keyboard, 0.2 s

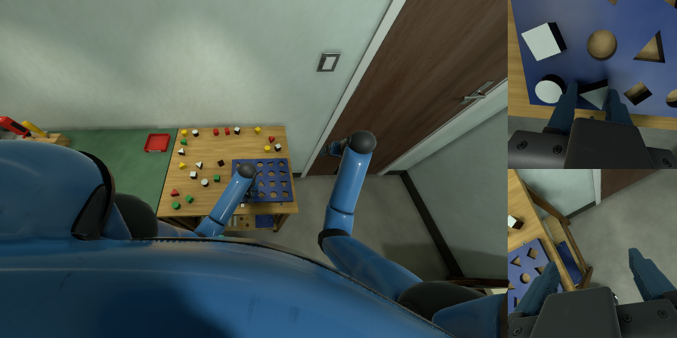R 349 607 416, 11 90 42, 97 0 -26, 94. L -27 805 321, -1 100 0, 100 1 -5, 40. Base. Camera 1636, 0 87 50, 100 0 0

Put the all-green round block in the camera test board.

L> a21 r16 s4
